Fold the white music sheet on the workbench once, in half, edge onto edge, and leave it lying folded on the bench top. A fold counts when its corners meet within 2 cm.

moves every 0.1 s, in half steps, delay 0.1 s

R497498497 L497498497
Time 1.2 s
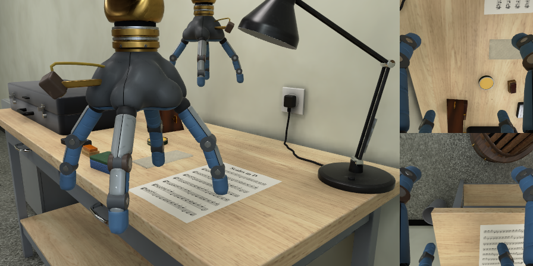C514 R478546364500600500509500600195t500390679i609500679m500609679r391500679e422480276 L502522517500600500491500400195t500610679i610500679m500390679r390500679e466457419

Lt500491504i495500502m500505502r505500502
Lt500455512i483498507m500517507r517499507
Lt500417508i445496512m499555512r555498512
Lt500390488i433495509m499567510r567497510
Lt500406472i435496503m499565503r565497503
Li462498498m500537499r537498499
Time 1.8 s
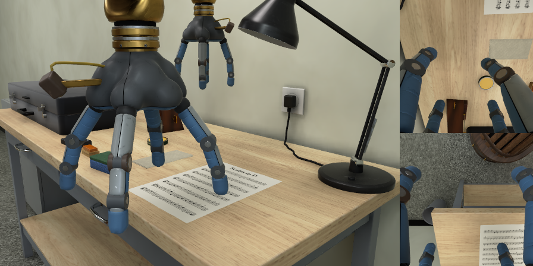C514 R478546364500600500509500600195t500390679i609500679m500609679r391500679e422480276 L502523517500600500491500400080t500532689i568496691m499432691r432498691e466458419

Lt500478486i493499500m500511499r511499499
Lt500494495i500500499m500500499r500500499
Lt500502501i497502491m500504490r504501490
Lt500509506i491504469m501507469r507503469
Lt500516511i498505450m501501449r500503449
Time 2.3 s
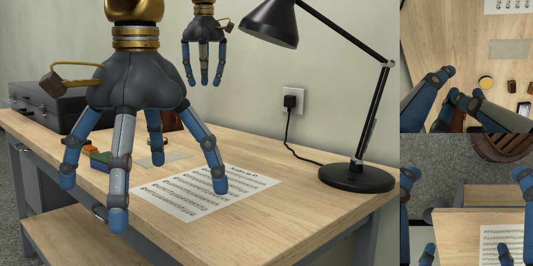C514 R478546364500600500509500600195t500390679i609500679m500609679r391500679e422480276 L502523517500600500491500400000t500476663i534495688m499467688r467497688e466458419

Lt500522514i505504456m501496455r493503454
Lt500522515i510502472m501504465r490501472
Lt500511507m500497486
Lt500504502i504500496m500497494r497500497
Li502500498
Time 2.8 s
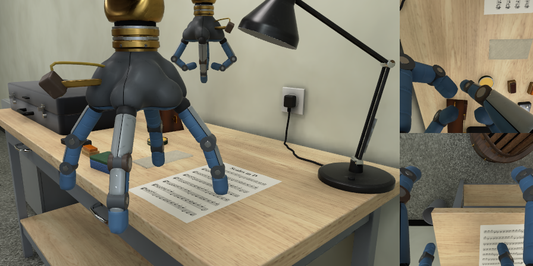C514 R478546364500600500509500600195t500390679i609500679m500609679r391500679e422480276 L502522517500600500491500400009t500497677i531500635m500469636r468500634e466458419

R499498510t500506500i494500500m500494500r506500500 L494504486499498499500r499500499
R499498527t500512500i489500500m500489500r511500500 L488514469496496499500
R499500547i489500500m500489500r511500500 L482526449491494497500
R501500562t500509500i489500500m500489500r511500500 L479538433489490495500
R501502571500498500500t500506500i489500500m500489500r511500500 L476544421487488496500
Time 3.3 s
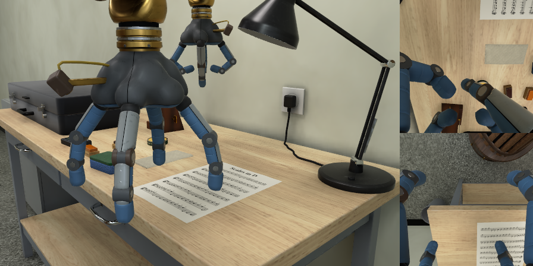C514 R478546370499600500509500600179t500401679i599500679m500599679r401500679e425480281 L501526511501600497494497400014t500500679i534500632m500466632r466500632e464459415

R501504574t500505500i489500500m500489500r511500500 L474546420486488497500e484508454
R501508574t500505500i489500500m500489500r511500500 L474546420483486498500e488502458
R503512572500498500500t500507500i489500500m500489500r511500500 L476548421482486496500e488502463
R503518569t500508500i489500500m500489500r511500500 L474550423480486498500e489502468
R501522568t500508500i489500500m500489500r511500500 L476550424480486498500e491498472
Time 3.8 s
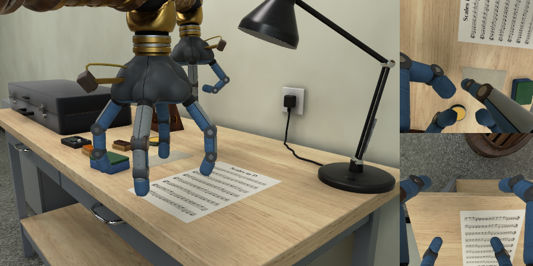C514 R479548390498600498508502600154t500410679i584500679m500584679r416500679e434477298 L495539489506598484506483402014t500500679i534500632m500466632r466500632e458462402

R501530565t500508500i489500500m500489500r511500500 L477550425477484498500
R503536561501498499500t500509500i489500500m500489500r511500500 L476552427474482498500
R501546554t500509500i495500500m500495500r505500500 L476554435473480499500
R502552547500498500500t500509500i495500500m500495500r505500500 L482552444473482499500
R501550534t500509500i496500500m500496500r504500500 L485542458476484499500
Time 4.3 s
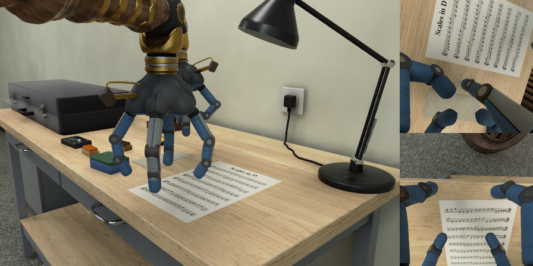C514 R480558408498600497507503600125t500424679i568500679m500568679r432500679e439473315 L489554469513593465520463410014t500500679i534500632m500466632r466500632e456462396

R500540520t500500499i498500500m500498500r502500500 L488530472480488500500
R499526507t500508499i484500498m500484498r516500498 L493516485489492500500
Rt500503500i499500500m500499500r501500500 L497504492
Rt500505500i501500500m500501500r499500500
Rt500502500
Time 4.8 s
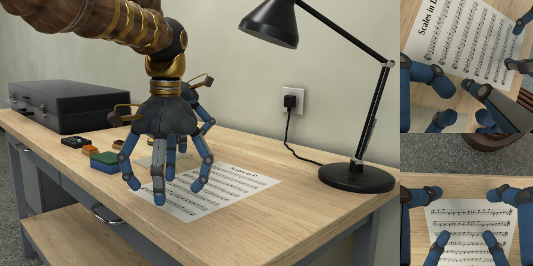C514 R481567414497600497506503600105t500434679i558500678m500558678r442500678e439472324 L487562462517587453529450418015t500500679i534500632m500466632r466500632e457462399

hold
Rt500501500
hold
R497496497 L496496499
L494496497
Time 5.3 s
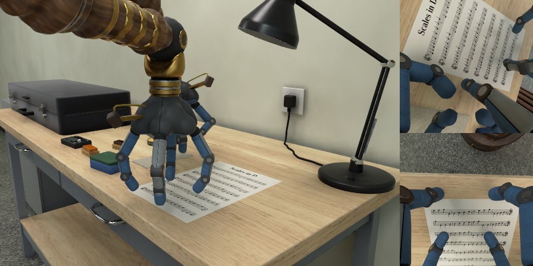C514 R481567414498600497506503600109t500435679i564500679m500564679r436500679e439472323 L487561462517587453529450418015t500500679i534500632m500466632r466500632e457462400

hold
hold
hold
R499500499
R499504499
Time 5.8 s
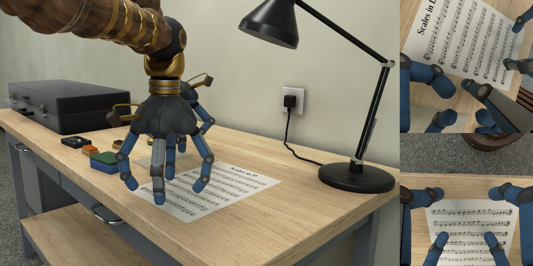C514 R481567413498600497506503600109t500435679i564500679m500564679r436500679e439472323 L487561462517587453529450418015t500500679i534500632m500466632r466500632e457462399

R496508499
R496508499
R497508497
R500510497
R499510499
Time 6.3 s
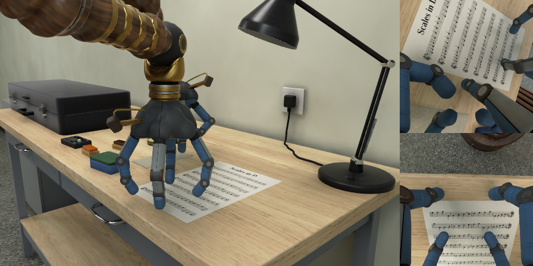C514 R481569413498600497506503600109t500435679i564500679m500564679r436500679e439472324 L487561462517587453529450418015t500500679i534500632m500466632r466500632e457462399

R499508499
R497510497
R497510497e506494506
R497510497
R499508499
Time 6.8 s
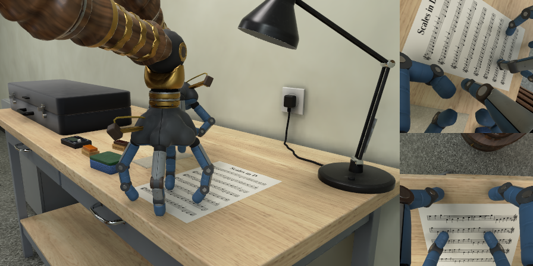C514 R481573414498600497506503600109t500435679i564500679m500564679r436500679e439472325 L487561462517587453529450418015t500500679i534500632m500466632r466500632e457462399

R496510499
R497498497
hold
Rm500501500
hold
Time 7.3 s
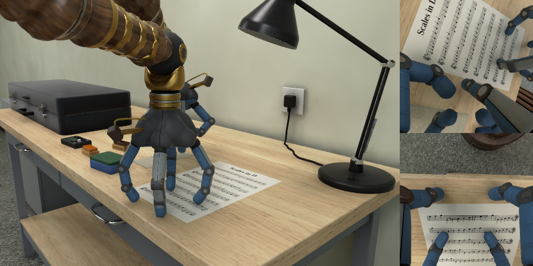C514 R481573414498600498506502600109t500435679i564500679m500564679r435500679e439472325 L487561462517587453529450418015t500500679i534500632m500466632r466500632e457463399

hold
hold
R483500489
R468504478m500501500
R455504466500502500500
R445504456
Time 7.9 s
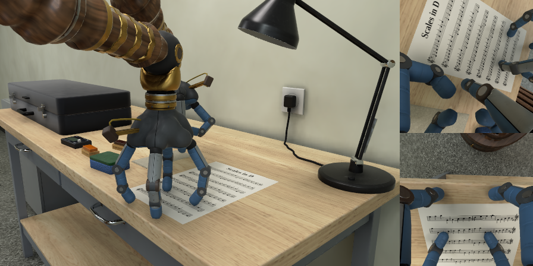C514 R478573412498600498506502600110t500435679i564500679m499565679r435500679e437474322 L487561462517587453529450418015t500500679i534500632m500466632r466500632e457462399

R441504454499504501500
R443504456
R451502464m501499500r501499500
R463502472497502503500
R478502485e494504489
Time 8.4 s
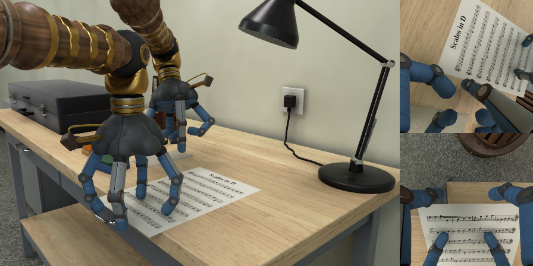C514 R465573401499600499509502600111t500435679i564500679m500565679r435501679e425483308 L487561462517587453529450418015t500500679i534500632m500466632r466500632e457463399

R491502492r501499500e506496497
Rm501499501
hold
R496502496500500500500r501499500 L499500496
R496498496504500496500 L503510491
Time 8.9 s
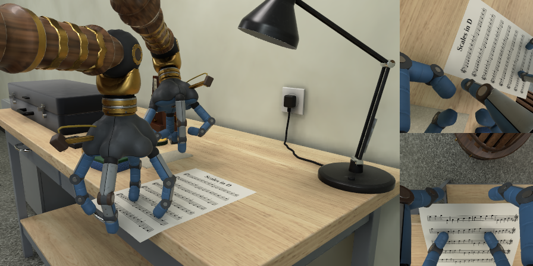C514 R462573400498600498509502600110t500435679i564500679m500565679r435500679e424484306 L487561462517587453529450418015t500500679i534500632m500466632r466500632e457463399

R494494494508498489500 L508520489
R493492493515498481500r500501500e474512452 L511524486500498500500
R493492493521500476500m500500499e479506435 L511526486
R490500490522500474500e480500431 L511528486
R488510489522500474500e472502434 L511528486
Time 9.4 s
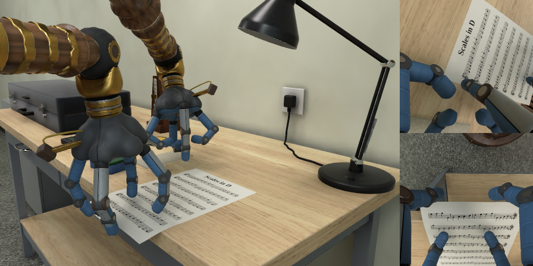C514 R462572399511599510508489599109t500435679i564500679m501564679r436500679e418487296 L489567459517586453530450419015t500500679i534500632m500466632r466500632e457463400

R490516490524500473500 L507524487
R493516493524500473500 L503518491
R497514497522500471500e482498455 L500514497
R503512503522500474500e487496465 L499514499
R510508510522500474500e477504478 L499510499
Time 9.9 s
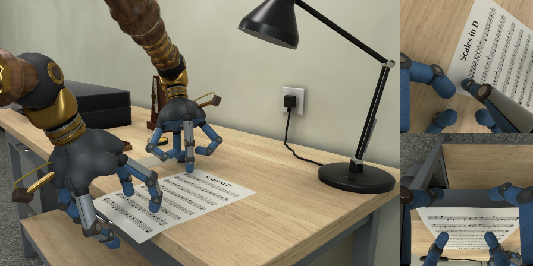C514 R461575398536588530502467594110t500435679i564500679m501564679r435500679e410487280 L492573457517587453530450419015t500500679i534500632m500466632r466500632e456465401

R517502514524500473500
R519488518522500474500
R520472519519500477500
R514454514512500484500
R509442505
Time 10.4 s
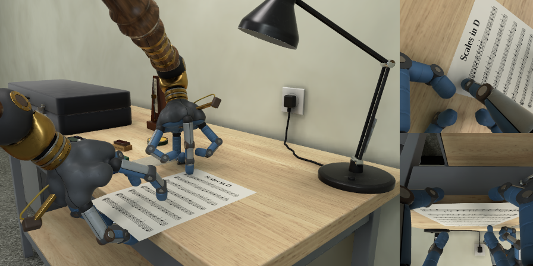C514 R466573403555570546492449586110t500435679i564500679m501564679r436500679e402489276 L492574457517587453530450419014t500500679i534500632m500466632r466500632e455465401

R509434508
R516430512
R522434521499500501500
R530442526497500503500
R537450533497500503500
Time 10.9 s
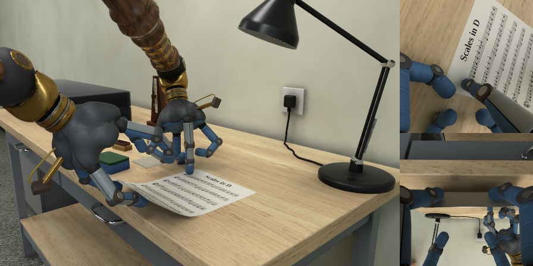C514 R470556406556568547491448585110t500435679i564500679m501564679r436500679e406487274 L492574457517587453530450419014t500500678i534500632m500466632r466500632e455465401

R543456539497500503500 Lt500501501
R550468543497500503500m499500500
R553478546497500503500
R555490547496500504500
R555498547499500504500e532494564
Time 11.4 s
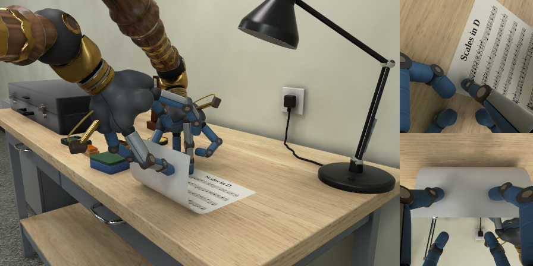C514 R483546417554572545493451587110t500435679i564500679m500564679r436500679e414487287 L492574457517587453530450419014t500500679i534500632m500466632r466500632e455465401

R555508544497500503500e534490563 L497492500
R553518543497500503500e546480559 L492480506
R550522540497500503500e555472556 L481470517
R545526537497500503500e552470553 L468466533t500500499
R540528533499500501500e545470551 L461472540
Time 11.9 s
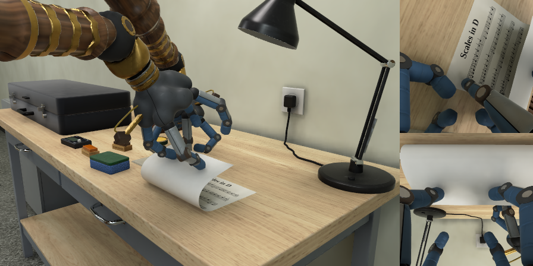C514 R498549430550576542495454589110t500435679i564500679m500564679r436500679e426483304 L490571459517587453530450418015t500501679i534500632m500466632r466500632e456464401

R537528530499500501500 L461480540
R533530526499500501500 L474490527
R530532521499500501500
R526532516499500501500 L497498497
R523532514
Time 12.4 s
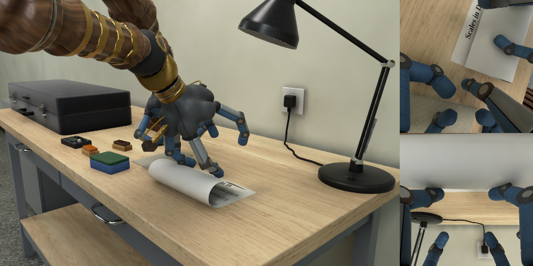C514 R508558439548578540497456590110t500435679i564500679m500564679r436500679e435476317 L483567468517587453529450419015t500500678i534500632m500466632r466500632e456466405

R517526511500500500500
R510518507
R504508501500500500500
hold
hold
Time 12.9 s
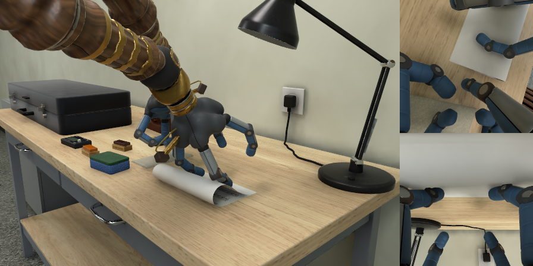C514 R512565442547579540497456590110t500435679i564500679m500564679r436500679e437473325 L483567467517587453530450419015t500501678i534500632m500466632r466500632e455466405

L499498499
hold
R497500497 L499498499
hold
hold
R497498497
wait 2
R499498499 L508498486
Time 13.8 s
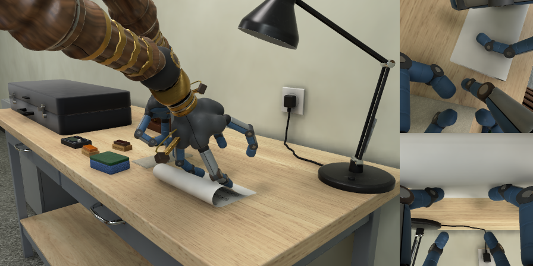C514 R512565442547579540497456590110t500435679i564500679m500564679r436500679e437473325 L483567467517587453530450419015t500501678i534500632m500466632r466500632e456466405

L521500473
R499498501 L532504461
L534512455
L528520463
L515528476
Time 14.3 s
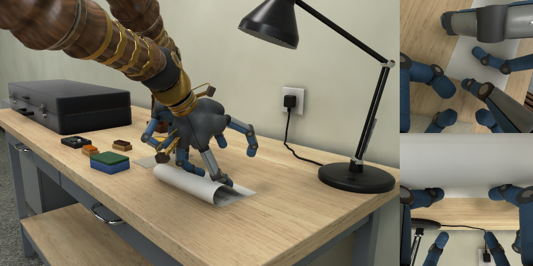C514 R513565442547579540497456590110t500435679i564500679m500564679r436500679e437473326 L489568460517587453530450419015t500500678i534500632m500466632r466500632e456464400

L505526489
R496494499 L501520496
R487476490 L499512499
R480460478501500499500
R474458461506500494500e482526435 Lt500499500
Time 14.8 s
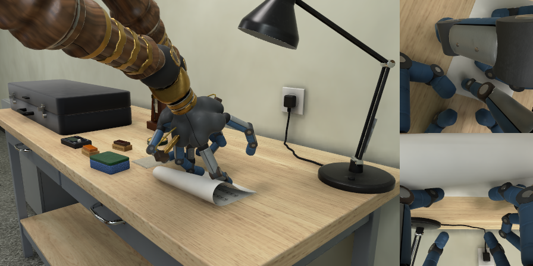C514 R512564442547579540497456590110t500435679i564500679m500564679r436500679e437473324 L492574457517586453530450419015t500501678i534500632m500466632r466500632e455465401

R468466450508500491500 L499502496
R462476447510500490500 Lt500499500
R458486451507500490500
R460504461
R466522472
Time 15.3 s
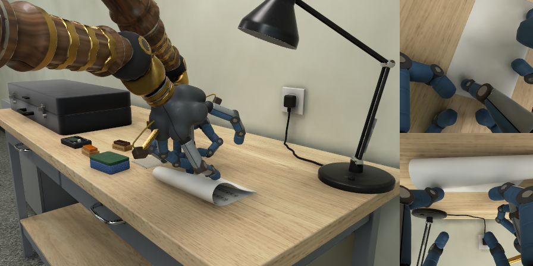C514 R503555430553572544494451587110t500435679i564500679m500564679r436500679e425483305 L492574457517587453530450419014t500499678i534500632m500466632r466500632e455465401

R476532482
R486534489
R488530489
R488526489
R490522490 Lt500500501
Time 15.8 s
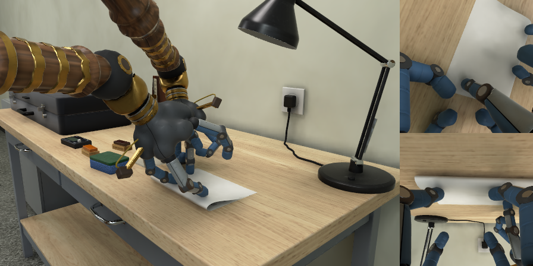C514 R497562425553572544493451587110t500435679i564500679m500564679r436500679e417488302 L492574457517586453530450419015t500500679i534500632m500466632r466500632e455465401

R490518493e499500499
R494508494e504498499
R497500497 L499500499
R499488499 L499488499t500503501
R496476501t500498501 L496470501t500501500
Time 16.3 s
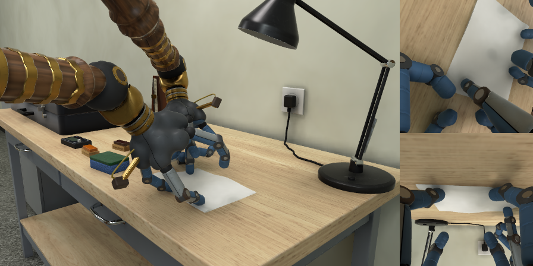C514 R496566424553572544493451587108t500437678i564501679m500564679r436500679e415488302 L492574457517587453530450419014t500499679i534500632m500466632r466500632e455465401

R483470514 L485456513e511486494
R465474530 L472452526
R457488542 L463446539
R461504543 L457442548
R472516529 L454440550
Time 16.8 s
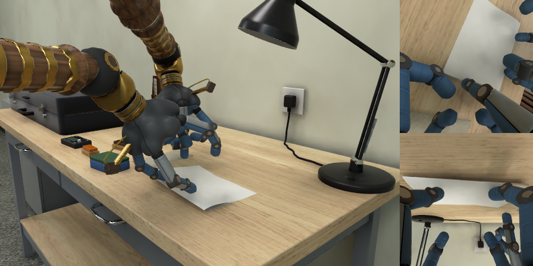C514 R491561430553572544493451587110t500435679i564500679m500564679r436500679e414489304 L487563462517587454529450418015t500500679i534500632m500466632r466500632e457463400

R486524512 L458442546
R496520501 L467454535e510496524
R499514496 L476470522e519486521
R497506497 L489484509e516488515
Rt500499500 Le507494507
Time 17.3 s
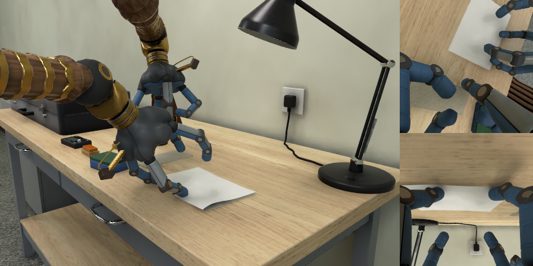C514 R487566434553572544493451587109t500436679i564500679m500564679r436500679e413489308 L478550474518587453529450418015t500500679i534500632m500466632r466500632e460462406

hold
L497498500
R496502499t500498500
R496502499503500500500
R496492499t500497500
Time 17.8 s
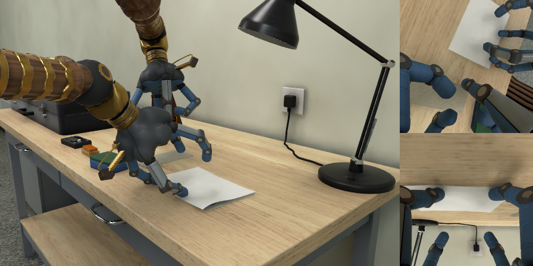C514 R487566434553572544493452587108t500437679i564500679m500564679r436500679e413489309 L477550474517587453530450419015t500500679i534500632m500466632r466500632e460462407

R496476499i501499500
R496452493t500499500i501500500e508496483
R493430485499500501500t500501500
R490416471497500503500
R485416455496500507500
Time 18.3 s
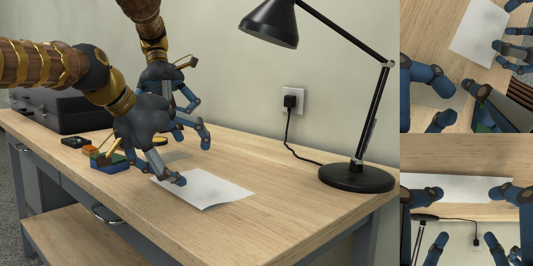C514 R486557433553572544493451587111t500434679i565500679m500564679r436500679e413489305 L478550474517587453530450419015t500500679i534500632m500466632r466500632e460461407

R483422440495500509500e505494452
R480430428490500510500e509490445
R482444427490500510500e509490450
R485460438492500509500e509490459
R488476458493500507500
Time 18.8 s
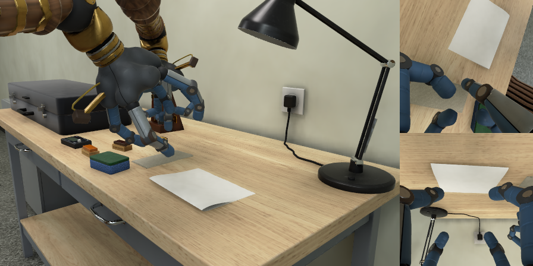C514 R482537417548578540497456590110t500435679i565500679m500564679r436500679e413488291 L477550474517587453530450419015t500500679i534500632m500466632r466500632e460462407

R493490479
hold
hold
hold
hold
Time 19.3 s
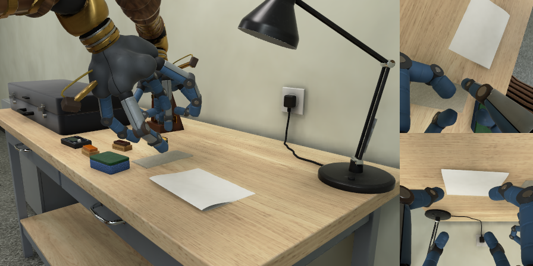C514 R480535412545581538498459591110t500435679i565500679m500564679r436500679e413487288 L478550474517587453530450419015t500500679i534500632m500466632r466500632e460462407

hold
hold
hold
hold
hold
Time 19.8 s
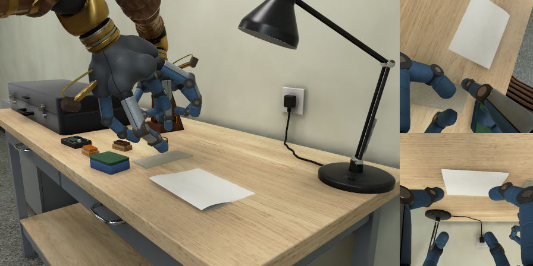C514 R481535412545581538498459591110t500435679i565500679m500564679r436500679e413487288 L478550474517587453530450419015t500500679i534500632m500466632r466500632e460462407

hold
hold
hold
hold
hold
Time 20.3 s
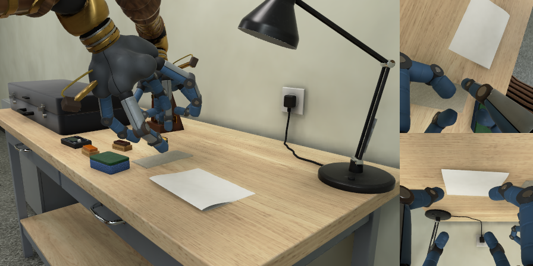C514 R481535412545581538498459591110t500435679i565500679m500564679r436500679e413487288 L478550474517587453530450419015t500500679i534500632m500466632r466500632e460462407

done
